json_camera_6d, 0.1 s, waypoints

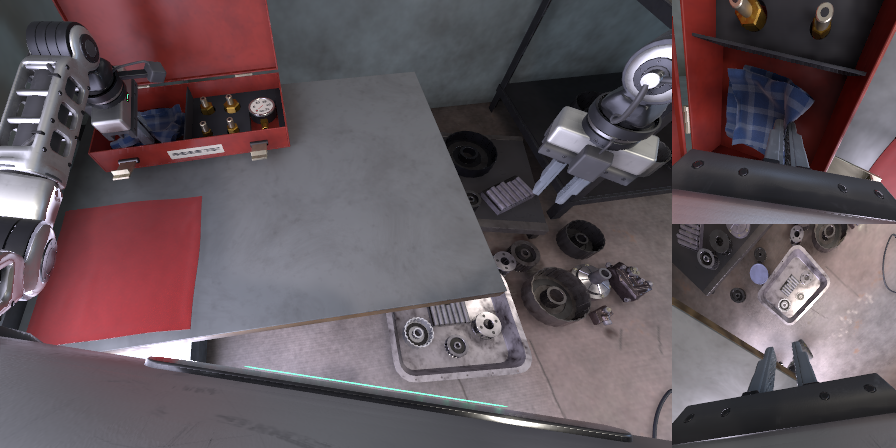R 333 -52 502, 0 51 86, 86 45 -26, 24. L -370 -173 637, -3 31 95, 18 94 -30, 4. Base. Head 8 60. Camera 496, 0 -50 -87
{"right": {"position": [0.333, -0.052, 0.502], "rotation": [0.517, -0.737, 0.434, 0.856, 0.447, -0.261], "gripper": 0.024}, "left": {"position": [-0.370, -0.173, 0.637], "rotation": [0.984, -0.158, 0.081, 0.176, 0.939, -0.295], "gripper": 0.004}, "base": [0.000, 0.000, 0.000], "head": [0.138, 1.047]}

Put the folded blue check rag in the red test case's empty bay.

{"right": {"position": [0.333, -0.052, 0.502], "rotation": [0.509, -0.741, 0.437, 0.861, 0.440, -0.257], "gripper": 0.024}, "left": {"position": [-0.370, -0.169, 0.637], "rotation": [0.984, -0.162, 0.081, 0.179, 0.933, -0.311], "gripper": 0.001}, "base": [0.000, 0.000, 0.000], "head": [0.129, 1.046]}
